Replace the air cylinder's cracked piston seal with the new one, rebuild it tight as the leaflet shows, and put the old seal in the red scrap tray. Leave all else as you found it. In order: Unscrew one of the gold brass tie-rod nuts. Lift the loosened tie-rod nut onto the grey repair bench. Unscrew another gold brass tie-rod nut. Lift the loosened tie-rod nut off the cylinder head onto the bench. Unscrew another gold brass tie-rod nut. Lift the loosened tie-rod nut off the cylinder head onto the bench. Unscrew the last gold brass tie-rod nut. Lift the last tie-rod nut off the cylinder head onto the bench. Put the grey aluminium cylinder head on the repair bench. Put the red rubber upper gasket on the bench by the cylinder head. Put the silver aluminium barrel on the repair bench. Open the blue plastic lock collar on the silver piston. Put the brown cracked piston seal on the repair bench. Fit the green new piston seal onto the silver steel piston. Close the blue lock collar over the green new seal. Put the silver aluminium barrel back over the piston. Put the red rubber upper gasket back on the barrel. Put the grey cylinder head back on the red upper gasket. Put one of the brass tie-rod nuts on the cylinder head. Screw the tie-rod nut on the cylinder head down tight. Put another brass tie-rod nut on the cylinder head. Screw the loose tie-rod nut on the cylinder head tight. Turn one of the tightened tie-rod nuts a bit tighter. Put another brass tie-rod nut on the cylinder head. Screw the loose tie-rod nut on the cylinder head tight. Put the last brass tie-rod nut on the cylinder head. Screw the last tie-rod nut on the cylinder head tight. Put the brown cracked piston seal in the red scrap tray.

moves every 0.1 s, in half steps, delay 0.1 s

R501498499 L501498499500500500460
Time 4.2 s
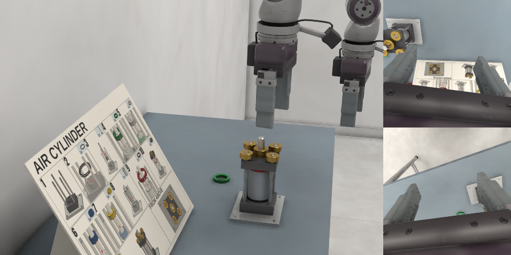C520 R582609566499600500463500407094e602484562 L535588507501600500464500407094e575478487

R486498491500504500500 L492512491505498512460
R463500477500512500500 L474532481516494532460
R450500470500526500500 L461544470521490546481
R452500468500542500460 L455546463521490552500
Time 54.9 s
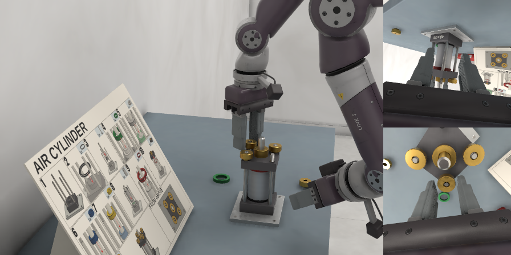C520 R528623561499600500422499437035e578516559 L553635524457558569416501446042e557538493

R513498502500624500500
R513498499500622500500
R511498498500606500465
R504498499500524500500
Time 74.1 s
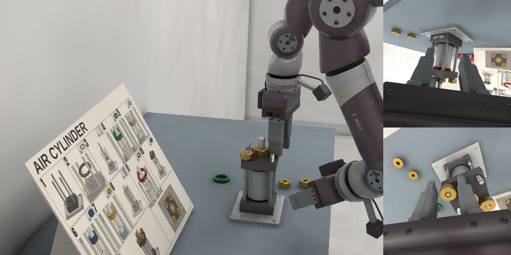C520 R544623555500600500454500411034e583508555 L553635524457558569416501446042e557538493

R503498500
hold
R503498500500492500466
R504498504500452500500
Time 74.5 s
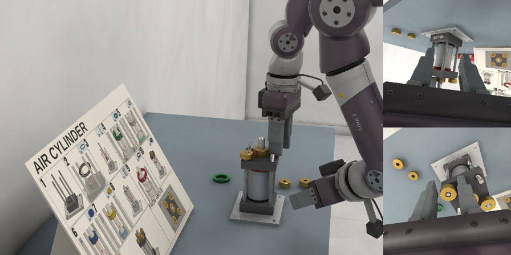C520 R544623555499600500454499411034e583508555 L553635524457558569416501446042e557538493

R505498509500408500500
R504498510500384500500
R502498511500380500500
R500498511500380500500
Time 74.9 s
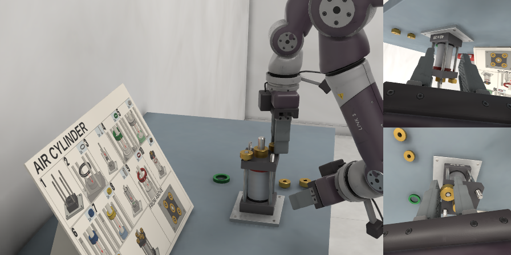C520 R544623557500600500517500402024e583508556 L553635524457558569416501446042e557538493

R498498510500382500500
R495498510500382500500
R494498508499382501500
R491498505499380501500
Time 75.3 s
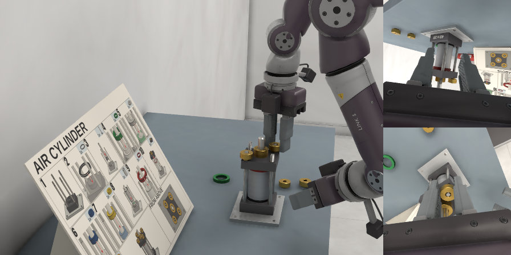C520 R543623558500600500580500440024e583508557 L553635524457558569416501446042e557538493

R493498504500396500510
R500498503500478500500
R507498502500568500500
R511498498501614501500
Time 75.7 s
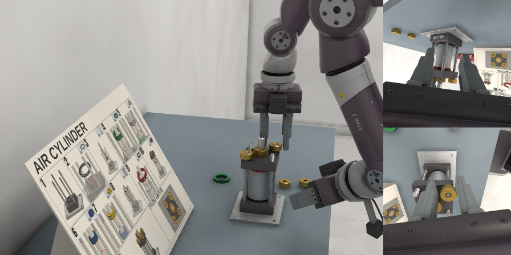C520 R542623559500600499599500488034e582509557 L553635524457558569416501446042e557538493

R512498495503624500500
R510498493501624499500
R507498490500626500500
R506498489500624500500
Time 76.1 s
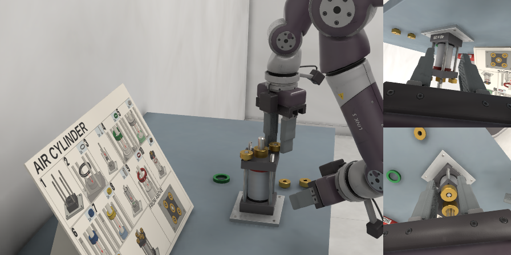C520 R544623558500600500562500422034e583508557 L553635524457558569416501446042e557538493

R505498490500624500500
R502498490500624500500
R500498492500608500466
R501498499499526499500
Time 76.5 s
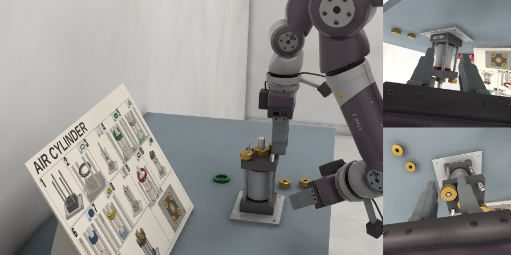C520 R544623556499600500469500405034e583508555 L553635524457558569416501446042e557538493

R504498507499434499500
R504498510500386500500
R502498511499376501500
R500498511499374501500
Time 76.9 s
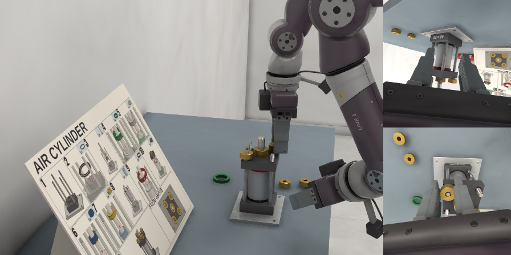C520 R544623556500600500500500400025e583508556 L553635524457558569416501446042e557538493

R497498511499376501500
R495498510500374500500
R494498508499374501500
R493498507499376501500
